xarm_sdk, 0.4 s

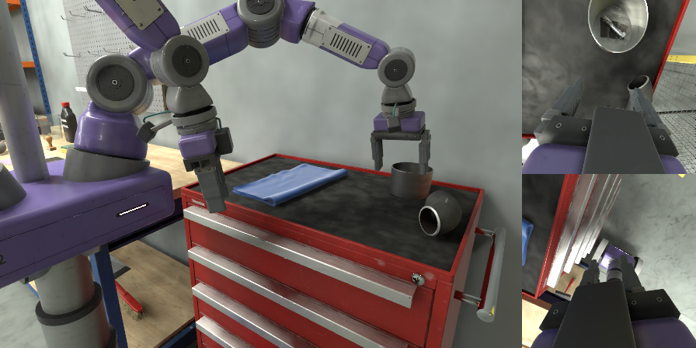R 296 168 118, 9 17 -98, 63 -77 -7, 40. L 482 570 105, 8 21 -97, 100 0 8, 88. Camera 672 -180 328, -59 74 -32, 78 62 -2
right.set_servo_cartesian([296.1, 168.0, 118.1, -175.7, -10.2, 38.5])
right.set_gripper_position(365)
left.set_servo_cartesian([481.7, 570.0, 105.1, 175.2, -12.0, 91.2])
left.set_gripper_position(798)

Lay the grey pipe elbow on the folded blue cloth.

right.set_servo_cartesian([333.0, 73.5, 130.3, -176.5, -6.8, 26.5])
left.set_servo_cartesian([569.1, 527.0, 109.0, 173.6, -14.7, 93.3])
left.set_gripper_position(850)
